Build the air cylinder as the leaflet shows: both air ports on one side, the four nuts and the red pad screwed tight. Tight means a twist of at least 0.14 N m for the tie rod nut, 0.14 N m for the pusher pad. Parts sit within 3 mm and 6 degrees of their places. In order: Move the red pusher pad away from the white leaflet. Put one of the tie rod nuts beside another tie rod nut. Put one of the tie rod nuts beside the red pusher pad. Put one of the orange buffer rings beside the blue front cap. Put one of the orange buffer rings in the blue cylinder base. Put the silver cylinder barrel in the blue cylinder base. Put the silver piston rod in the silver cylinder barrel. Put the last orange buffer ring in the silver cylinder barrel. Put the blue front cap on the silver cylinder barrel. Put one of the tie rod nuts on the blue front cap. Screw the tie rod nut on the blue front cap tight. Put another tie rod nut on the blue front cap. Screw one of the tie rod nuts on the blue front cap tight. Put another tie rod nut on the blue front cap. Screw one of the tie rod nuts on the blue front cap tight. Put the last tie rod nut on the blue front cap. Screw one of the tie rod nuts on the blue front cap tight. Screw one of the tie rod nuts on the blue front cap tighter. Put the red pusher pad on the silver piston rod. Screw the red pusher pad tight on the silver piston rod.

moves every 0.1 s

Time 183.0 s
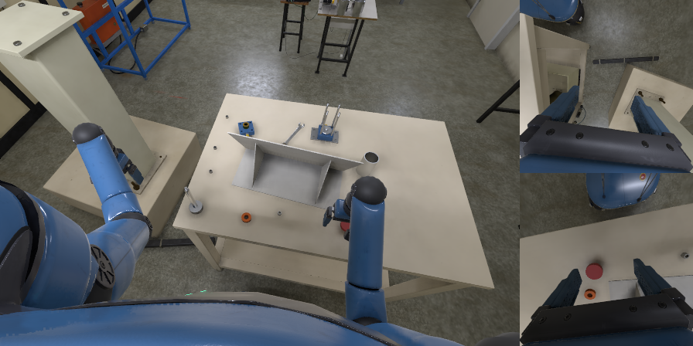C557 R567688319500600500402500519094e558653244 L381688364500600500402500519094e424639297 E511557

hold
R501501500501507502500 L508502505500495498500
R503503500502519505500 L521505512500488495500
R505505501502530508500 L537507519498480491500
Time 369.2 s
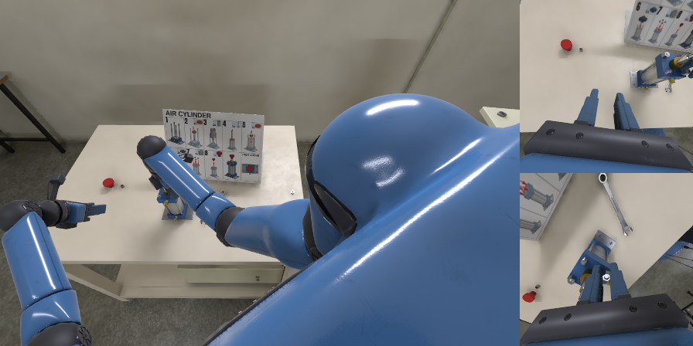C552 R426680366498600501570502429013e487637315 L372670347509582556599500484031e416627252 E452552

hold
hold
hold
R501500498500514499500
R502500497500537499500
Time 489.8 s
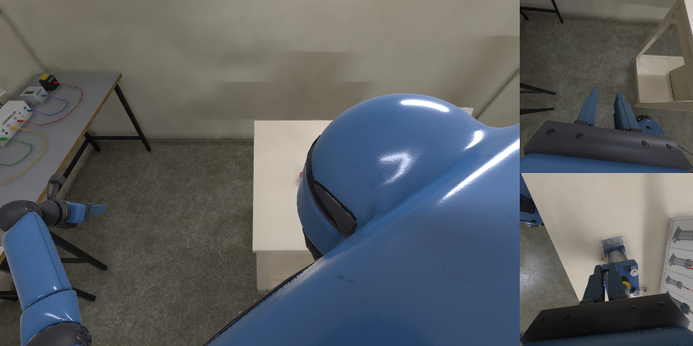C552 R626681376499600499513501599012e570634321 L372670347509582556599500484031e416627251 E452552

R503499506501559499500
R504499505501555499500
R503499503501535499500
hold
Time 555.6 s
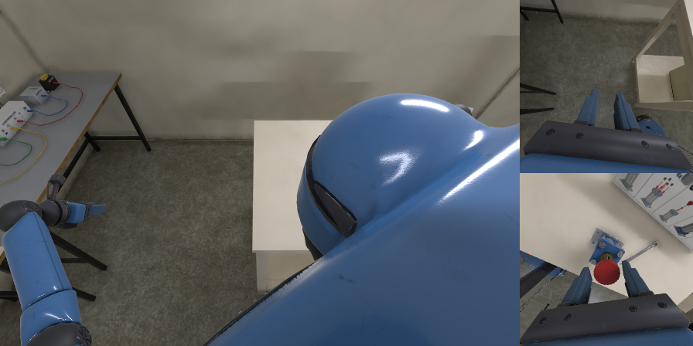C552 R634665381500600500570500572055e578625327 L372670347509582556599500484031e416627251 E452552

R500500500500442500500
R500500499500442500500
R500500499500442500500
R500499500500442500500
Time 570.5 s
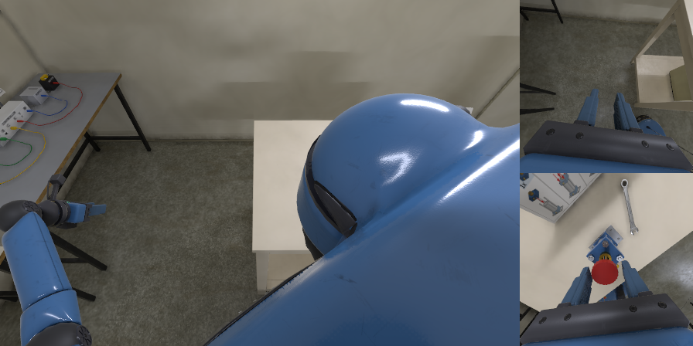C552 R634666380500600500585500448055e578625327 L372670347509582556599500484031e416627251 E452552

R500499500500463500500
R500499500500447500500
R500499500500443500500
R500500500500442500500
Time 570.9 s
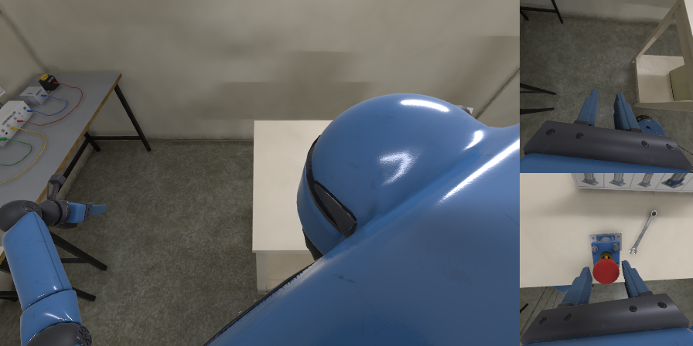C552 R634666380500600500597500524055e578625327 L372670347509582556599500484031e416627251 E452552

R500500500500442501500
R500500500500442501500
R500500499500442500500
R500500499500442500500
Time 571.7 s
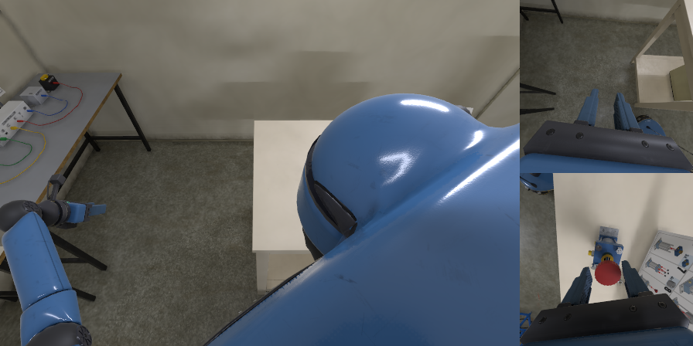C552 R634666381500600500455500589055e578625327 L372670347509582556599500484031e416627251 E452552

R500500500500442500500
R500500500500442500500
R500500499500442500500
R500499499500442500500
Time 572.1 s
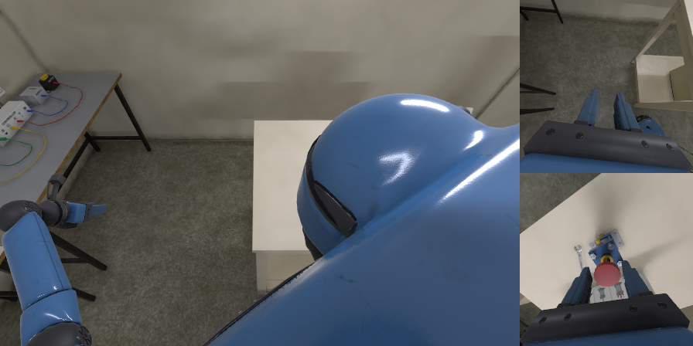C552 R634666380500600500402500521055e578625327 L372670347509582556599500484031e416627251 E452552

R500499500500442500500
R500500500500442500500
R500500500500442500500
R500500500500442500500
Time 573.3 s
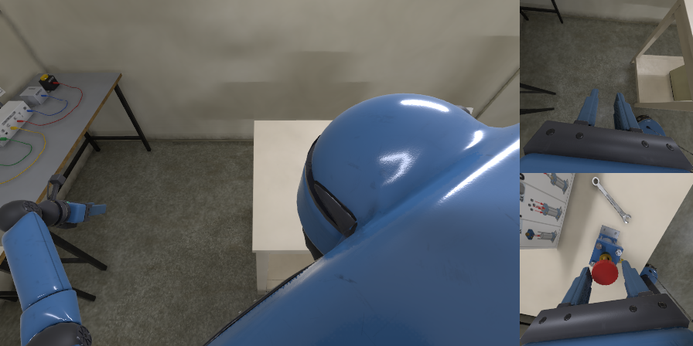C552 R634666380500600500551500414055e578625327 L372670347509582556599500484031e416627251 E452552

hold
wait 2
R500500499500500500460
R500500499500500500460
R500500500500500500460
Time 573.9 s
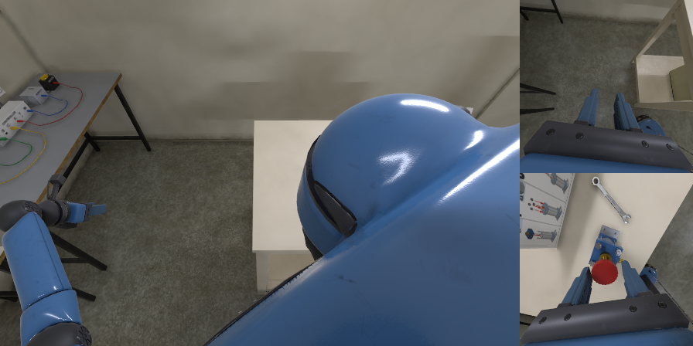C552 R634666380500600500551500414047e578625327 L372670347509582556599500484031e416627251 E452552

hold
R501500499500500500460
R501500499500500500490
R501500499500504500490
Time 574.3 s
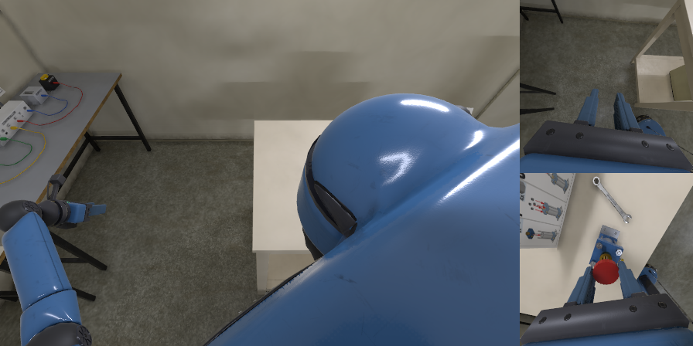C552 R634666380500600500550500414042e578625327 L372670347509582556599500484031e416627251 E452552

R501502499500525500490
R501504499500547500500
R501505499500557500500
R501505499500559500500
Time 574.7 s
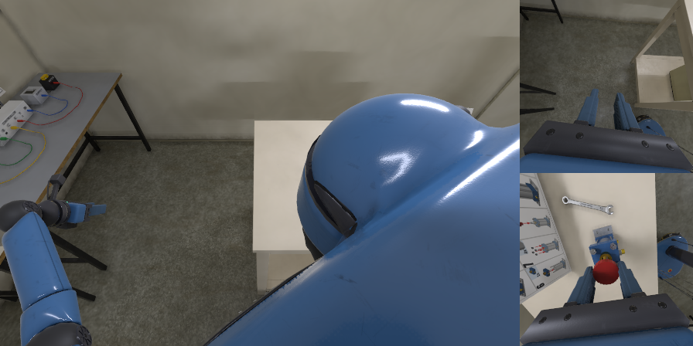C552 R634666381500600500494500400042e578625327 L372671347509582556599500484031e416627252 E452552

R501505499500559500500
R501505498500559500500
R501505498500559499500
R501505497500559499500
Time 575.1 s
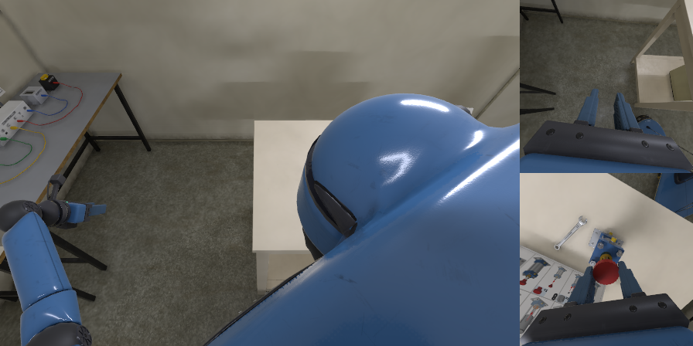C552 R634666381500600500412500452042e578625327 L372670347509582556599500484031e416627251 E452552

R501505497500559499500
R501505497499559500500
R501505497499559500500
R500505497499559500500
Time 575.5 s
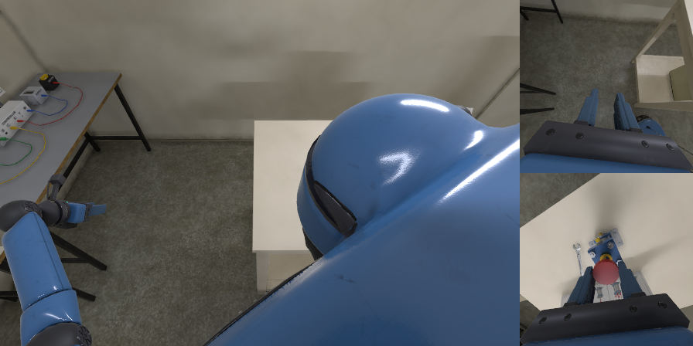C552 R635666381500600501408499539042e578625327 L372670347509582556599500484031e416627251 E452552

R500505497499559500500
R499505497499559500500
R499505497499559500500
R499505497499558500500
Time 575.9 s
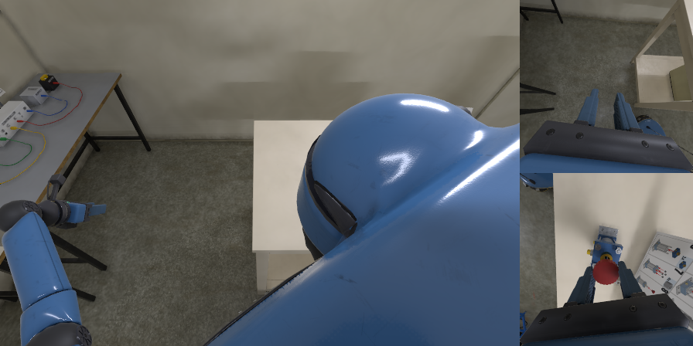C552 R634666381500600501473499596042e578625327 L372670347509582556599500484031e416627252 E452552

R499505497499558500500
R499505497498559500500
R499505498499559501500
R499505498499559501500
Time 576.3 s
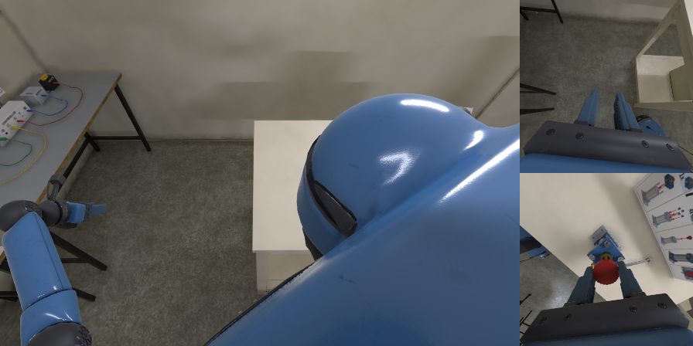C552 R635666381500600501558499581042e578625327 L372670347509582556599500484031e416627252 E452552

R499505499499559501500
R499505499499558501500
R499505499499558501500
R499504500499559501500
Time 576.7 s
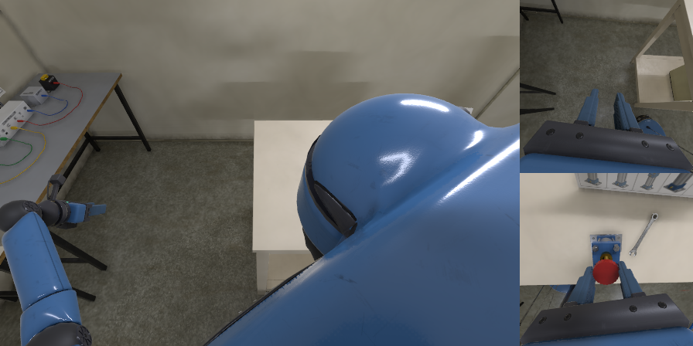C552 R635666381500600501600500506042e578625327 L372670347509582556599500484031e416627252 E452552

R499502500499559500500
R500500500499554500500
R500500499500534500500
R500500499500512500500
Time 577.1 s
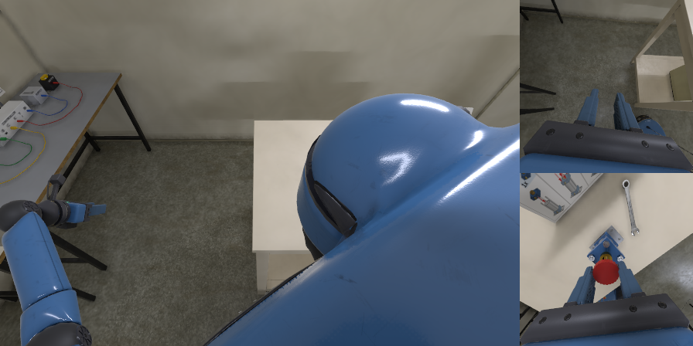C552 R634666380500600500584500445042e578625326 L372670347509582556599500484031e416627251 E452552

hold
hold
R500500500500500500514
R500500500500500500513
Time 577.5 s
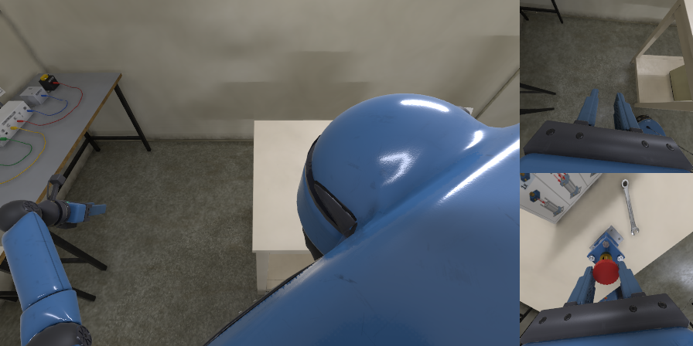C552 R634666381500600501583500445042e578625327 L372670347509582556599500484031e416627251 E452552

hold
hold
hold
hold
R500499499500487500500
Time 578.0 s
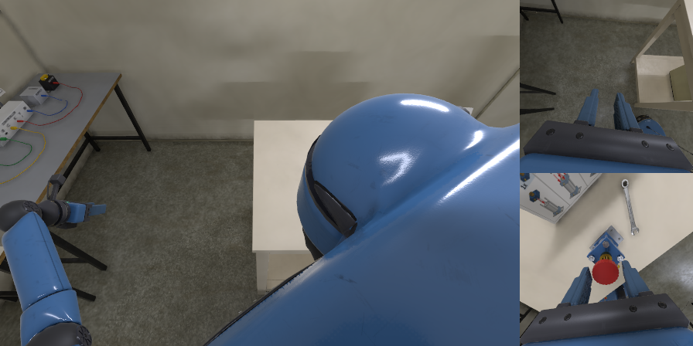C552 R634667381500600500583500445055e577625327 L372670347509582556599500484031e416627251 E452552

R500499499500465500500
R501500500500450500500
R501500500500446500500
R500500500500445500500
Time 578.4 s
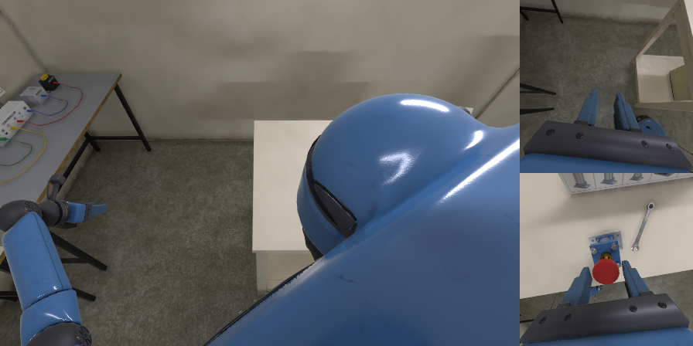C552 R634666380500600500600500509055e578625327 L372670347509582556599500484031e416627251 E452552

R500500500500445500500
R500499500500445500500
R500499500500445500500
R500500499500445500500
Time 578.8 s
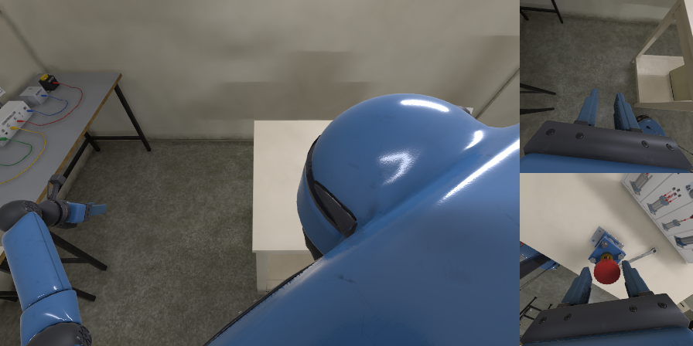C552 R634666381500600500559500581055e578625327 L372670347509582556599500484031e416627251 E452552

R500500499500446500500
R500500500500446500500
R500500500500445500500
R500499500500445500500
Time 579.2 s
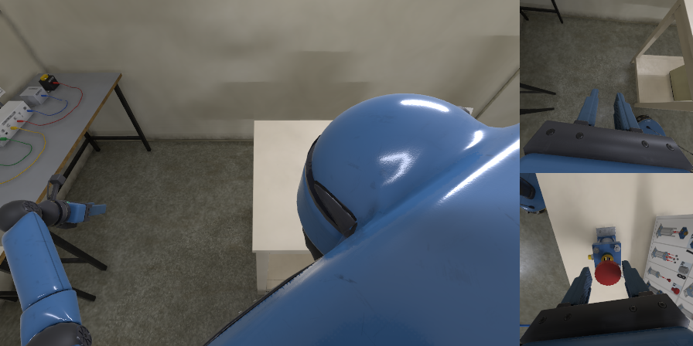C552 R634667381500600500479500598055e578625327 L372670347509582556599500484031e416627251 E452552

R500499499500445500500
R500500499500445500500
R500500500500446500500
R500500500500446500500
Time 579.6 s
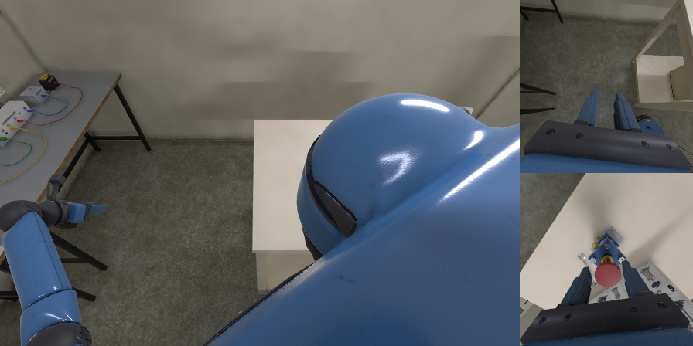C552 R634666380500600500413500549055e578625327 L372670347509582556599500484031e416627251 E452552

R500500500500445500500
R500500500500445500500
R500499500500445500500
R500499499500445500500
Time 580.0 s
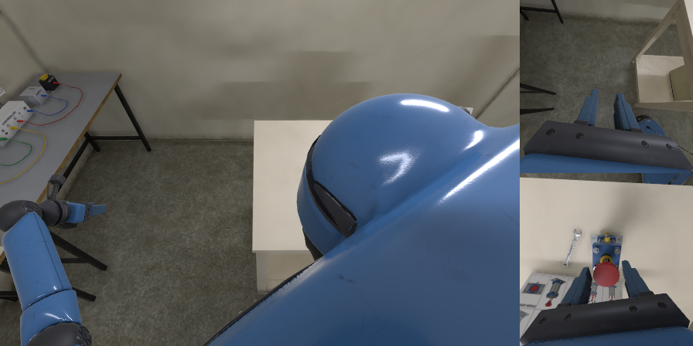C552 R634667380500600500403500477055e578625327 L372670347509582556599500484031e416627251 E452552

R500500499500445500500
R500500500500445500500
R500499500500446500500
R500499500500446500500
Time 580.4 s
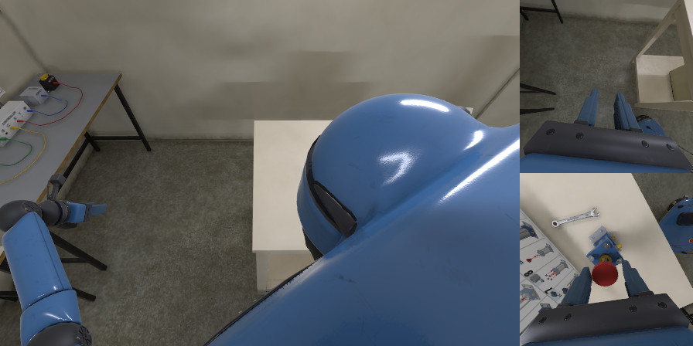C552 R634666380500600500462500407055e578625327 L372670347509582556599500484031e416627251 E452552

R500500500500445500500
R500500500501457500500
R500500500501480500500
hold
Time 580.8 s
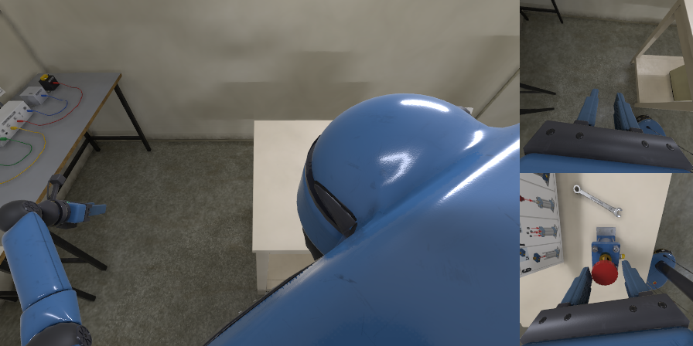C552 R634666380500600500521501402055e578625327 L372670347509582556599500484031e416627251 E452552

hold
R500499499500501500460
R500499499500500500460
R501500500500500500460
hold
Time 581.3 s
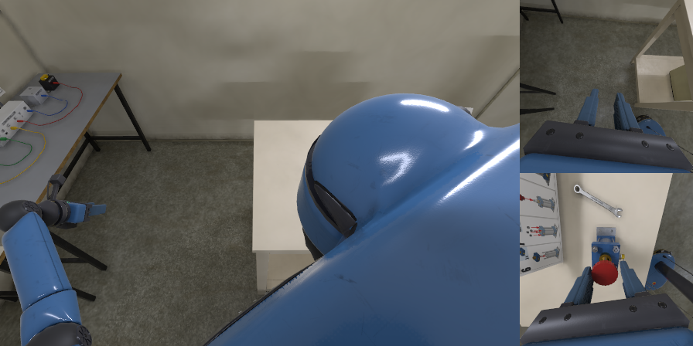C552 R634666381500600501521501402044e578625327 L372670347509582556599500484031e416627251 E452552

R500499500500500500460
R500500498500500500490
R500500498500504500490
R500502498499523500490
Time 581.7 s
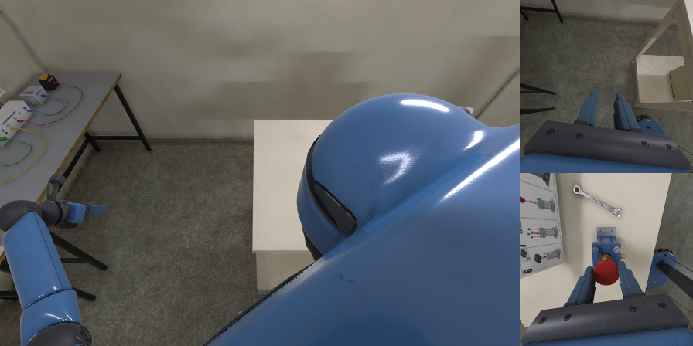C552 R634666380500600501514501401042e578625326 L372670347509582556599500484031e416627251 E452552

R500505498499543500500
R500505498500551500500
R500505498499553500500
R500505498499553500500
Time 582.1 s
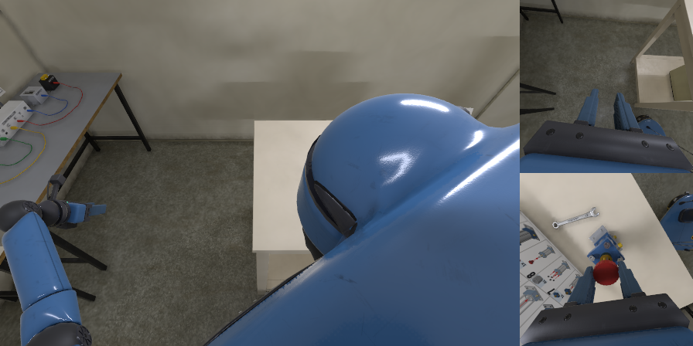C552 R634667381500600501450501413042e578625327 L372670347509582556599500484031e416627252 E452552

R500505498500553500500
R500505497499553500500
R500505497499553500500
R500505497499554500500
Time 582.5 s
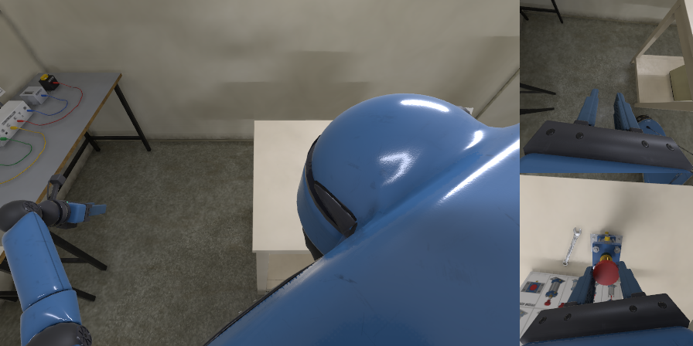C552 R634667381500600500401500486042e578625327 L372670347509582556599500484031e416627251 E452552

R500505497499554500500
R500505497499553500500
R500505497499553500500
R500505497499554500500
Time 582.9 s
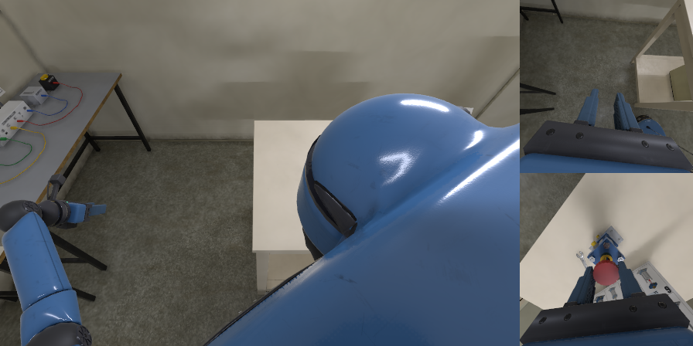C552 R634667381500600501422499562042e578625327 L372670347509582556599500484031e416627251 E452552

R500505497499554500500
R499505497499553500500
R499505498499551500500
R499505498498539500500
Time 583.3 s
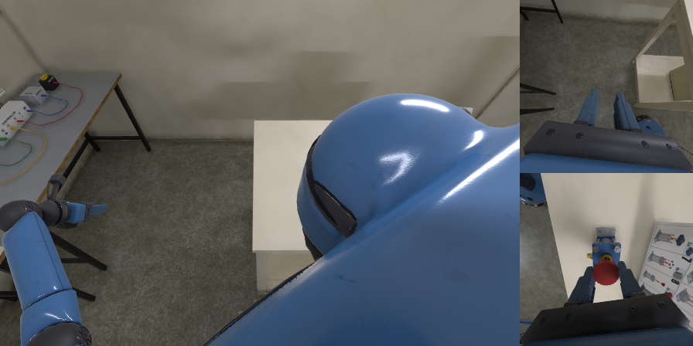C552 R634667381500600501480499598042e578625327 L372670347509582556599500484031e416627251 E452552

R499505498498527500500
R499505497499522500500
R499505497499521500500
R499505498499521500500
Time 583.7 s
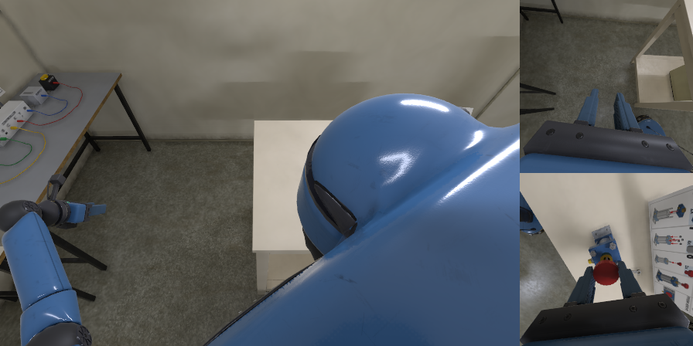C552 R634667381500600501516499599042e578625327 L372670347509582556599500484031e416627251 E452552

R499505498499521500500
R500505498499521501500
R500505498499521501500
R500506499499522500500
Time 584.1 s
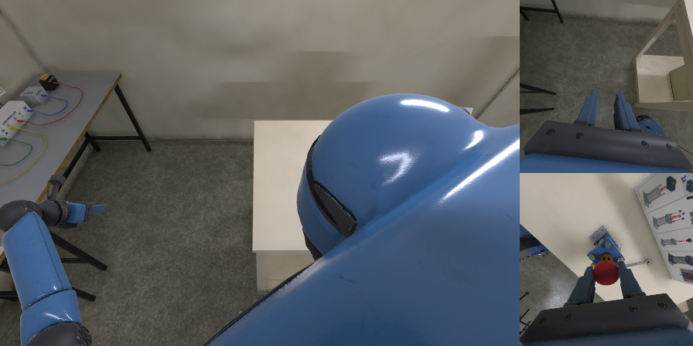C552 R635667381501600501550499587042e578625327 L372670347509582556599500484031e416627252 E452552

R501507501499521501500
R503509502499521501500
R504510502499523500500
R506511502500529500500
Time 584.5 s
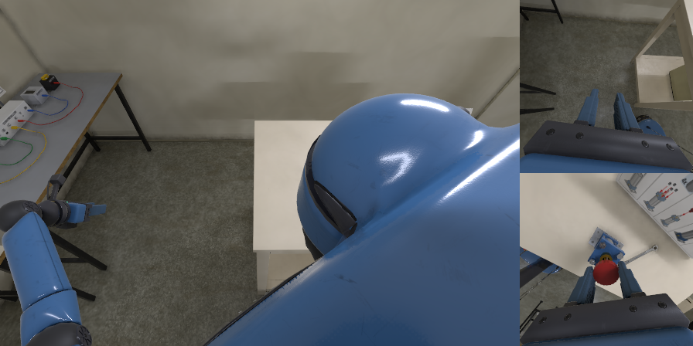C552 R636667382500600500576500565042e580624329 L372670348509582557599500484031e417628253 E452552

R508512501500536500500
R508513500499540500500
R508513499499541499500
R508513498500540499500
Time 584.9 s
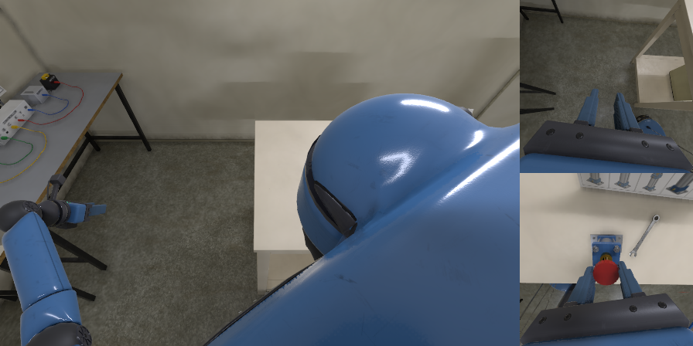C552 R637667382499600500599501512042e581623329 L372671348510582557599499484031e418627252 E452552

R508513497500538499500
R508513497499524499500
R508513497499509498500
hold
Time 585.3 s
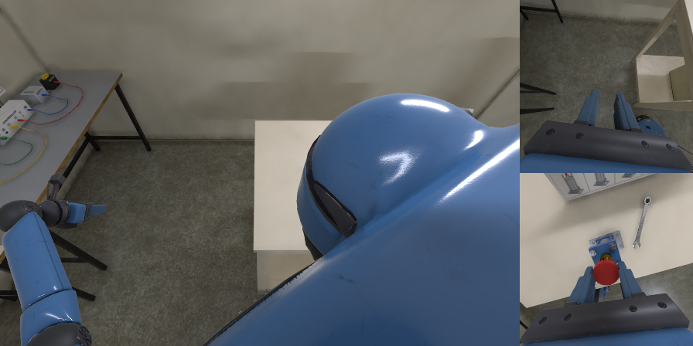C552 R637667381499600501599502485042e581624328 L372671347510582557599499484031e418627252 E452552

hold
R509512495498521499500
R509512493498537499500
R509512494498527498500
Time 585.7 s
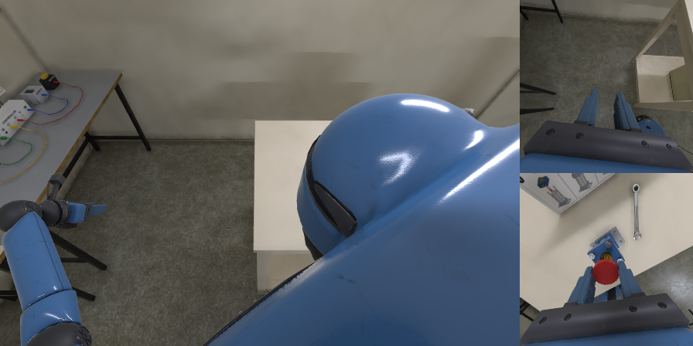C552 R636667380498600502590503456042e581624327 L372671347510582556599499484031e418627252 E452552

R509512494498511498500
hold
hold
R504507497
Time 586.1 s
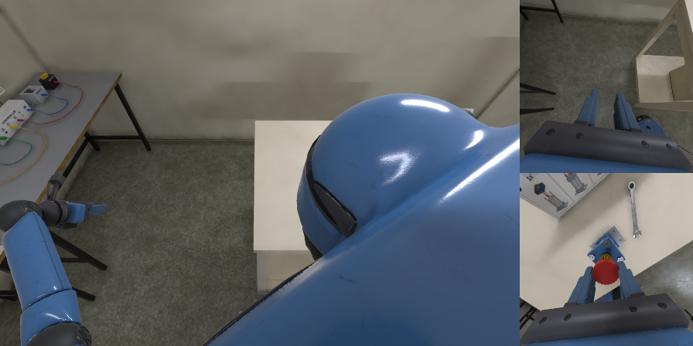C552 R636667380498600502588502452042e581624326 L372671347510582556599499484031e418627252 E452552

R500503499
R500502500
hold
hold
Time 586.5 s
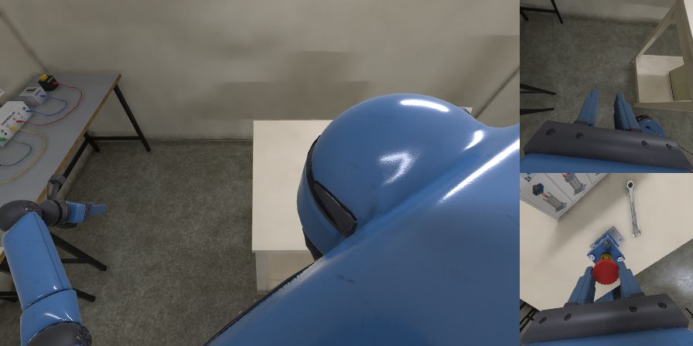C552 R634667381499600501587502451041e578625327 L372670347509582556599500484031e416627252 E452552

hold
R502502499499500499516
hold
R501502499
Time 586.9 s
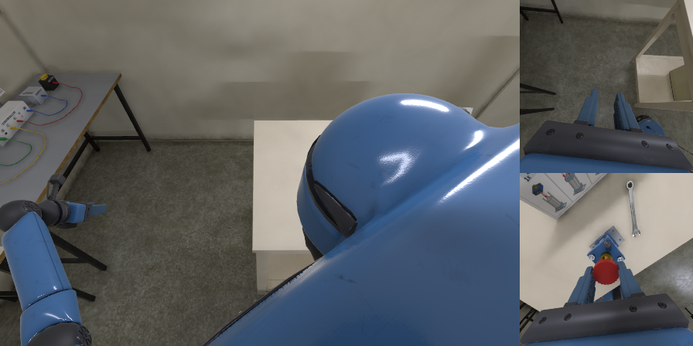C552 R634667381499600501587501451041e578625327 L372670347509582556599500484031e416627251 E452552

hold
hold
hold
hold
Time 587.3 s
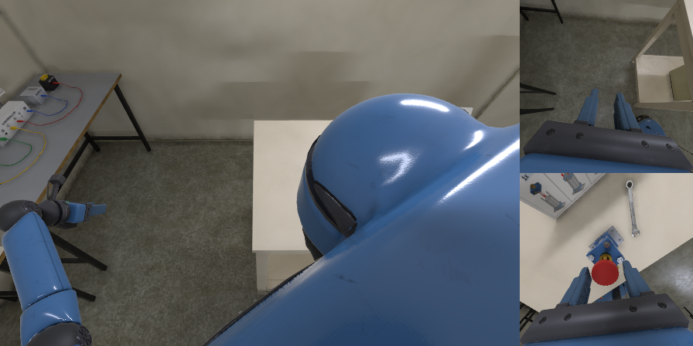C552 R634667380500600500587500451057e577626326 L372670347509582556599500484031e416627251 E452552

hold
hold
hold
R501485500
R502469501501500499500
